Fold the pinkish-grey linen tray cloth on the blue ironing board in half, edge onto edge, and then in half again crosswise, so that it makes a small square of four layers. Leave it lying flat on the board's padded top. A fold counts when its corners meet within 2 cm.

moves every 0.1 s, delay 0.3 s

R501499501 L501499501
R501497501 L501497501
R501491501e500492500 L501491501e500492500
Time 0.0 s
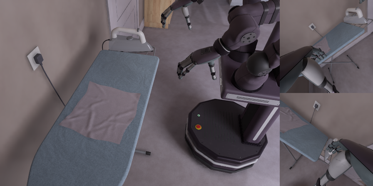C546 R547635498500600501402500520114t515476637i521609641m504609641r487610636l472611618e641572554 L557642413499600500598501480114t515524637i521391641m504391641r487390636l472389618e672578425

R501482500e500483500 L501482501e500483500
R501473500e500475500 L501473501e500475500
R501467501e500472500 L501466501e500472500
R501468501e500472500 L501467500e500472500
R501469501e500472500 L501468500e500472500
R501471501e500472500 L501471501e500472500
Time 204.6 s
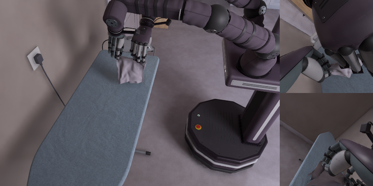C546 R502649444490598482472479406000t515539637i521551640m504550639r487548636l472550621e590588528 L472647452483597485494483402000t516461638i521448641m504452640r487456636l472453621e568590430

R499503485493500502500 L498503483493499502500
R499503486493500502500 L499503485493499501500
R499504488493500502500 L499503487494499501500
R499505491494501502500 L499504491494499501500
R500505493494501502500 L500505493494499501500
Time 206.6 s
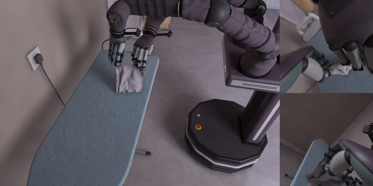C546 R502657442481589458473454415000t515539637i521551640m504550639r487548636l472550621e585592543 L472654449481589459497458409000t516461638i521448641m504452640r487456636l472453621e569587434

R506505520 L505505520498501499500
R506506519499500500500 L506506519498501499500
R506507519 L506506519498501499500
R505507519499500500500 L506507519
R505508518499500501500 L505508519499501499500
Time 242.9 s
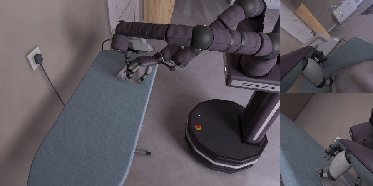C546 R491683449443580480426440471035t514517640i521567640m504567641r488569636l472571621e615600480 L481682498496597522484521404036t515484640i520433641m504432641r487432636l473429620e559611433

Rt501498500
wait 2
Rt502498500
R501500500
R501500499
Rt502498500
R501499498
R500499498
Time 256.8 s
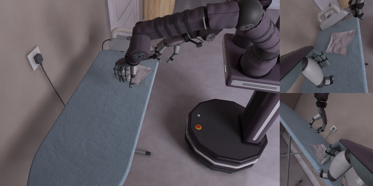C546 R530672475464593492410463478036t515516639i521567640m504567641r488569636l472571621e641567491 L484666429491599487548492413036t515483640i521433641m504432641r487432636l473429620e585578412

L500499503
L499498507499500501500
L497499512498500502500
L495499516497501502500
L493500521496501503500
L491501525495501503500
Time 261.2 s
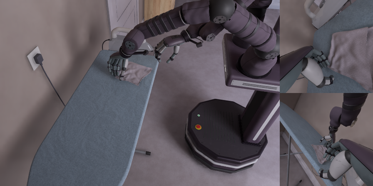C546 R530672475464593492410463478036t515516639i521567640m504567641r488569636l472571621e641568490 L470682459477593470547484413036t515483640i521433641m504432641r487432636l473429620e571583434

L501493501
L501491501
L501487501
L501484500500501500500
L500480499501502498500
L499479497502504496500
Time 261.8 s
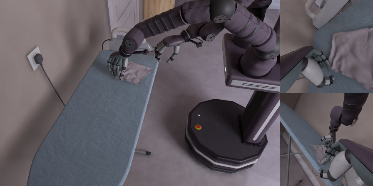C546 R530672475464593492410463478036t515516639i521567640m504567641r488569636l472571621e641568490 L469680459477593470547484413036t515483640i521433641m504432641r487432636l473429620e572582434

L497479495504505494500
L496480494505507492500
L496482494505507491500
L496484493505507491500
L497487493505506492500
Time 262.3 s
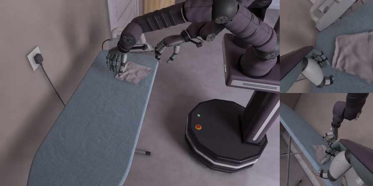C546 R530672475463593492410463478036t515516639i521567640m504567641r488569636l472571621e641568490 L469672459480594474543484411036t515483640i521433641m504432641r487432636l473429620e572584430

L498490493505505494500
L500493496503504496500
hold
hold
hold
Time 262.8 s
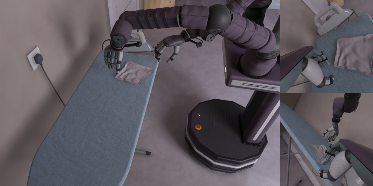C546 R530672475463593492410463478036t515516639i521567640m504567641r488569636l472571621e641567490 L467668456488598482533486407036t515483640i521433641m504432641r487432636l473429620e568590428

hold
L500500501501499500500
L499501502503498500500
L498503503505497501500
L498504505506497501500
L497507506508496501500
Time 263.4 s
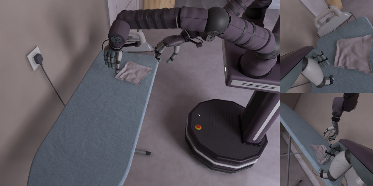C546 R530672475464593492410463478036t515516639i521567640m504567641r488569636l472571621e641567490 L467667456490598483531487406036t515483640i521433641m504432641r487432636l473429620e567592428

L496509507510495501500
L495512506511494502500
L495514506512494502500
L495516506513494502500
L495517506513494502500
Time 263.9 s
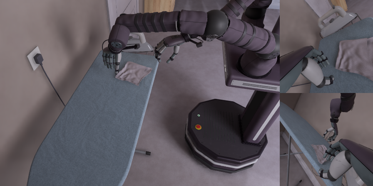C546 R530672475464593492410463478036t515516639i521567640m504567641r488569636l472571621e641567490 L466669458490599492536496407036t515483640i521433641m504432641r487432636l473429620e567594426

L497518505509495502500
L498517505506497501500
L500516505
L500515504
L501511503500500501500
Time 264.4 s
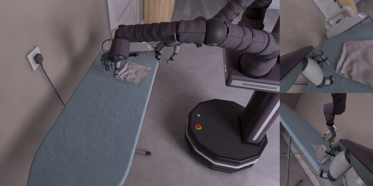C546 R530672475464593492410463478036t515516639i521567640m504567641r488569636l472571621e641567490 L463676461487599507543512411036t515483640i521433641m504432641r487432636l473429620e566600421

L501508502
hold
L501502501
hold
hold
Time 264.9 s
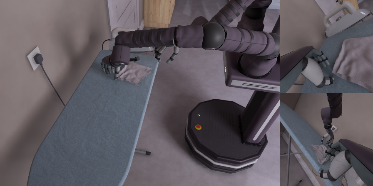C546 R530672475464593492410463478036t515516639i521567640m504567641r488569636l472571621e641567490 L462682462486599510544515412036t515483640i521433641m504432641r487432636l473429620e565603421

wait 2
L502499502
Lt499501500
L502499503
L501499504
L501499504
L502499505t501500500
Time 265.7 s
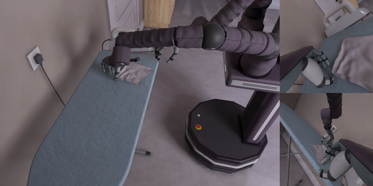C546 R530672475464593492410463478036t515516639i521567640m504567641r488569636l472571621e641567490 L463683462486599509544515412036t514484640i521433641m504432641r487432636l473429620e565603421

L502499504
L502499505t501499500
L502499504t501499500
L502499504
L502499504t501499500
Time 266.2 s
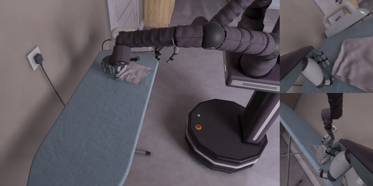C546 R530672475464593492410463478036t515516639i521567640m504567641r488569636l472571621e641567490 L463683464486599509544515412037t514484640i521433641m504432641r487432636l473429620e565603421

L501499504
L501499504t501499500
hold
hold
hold
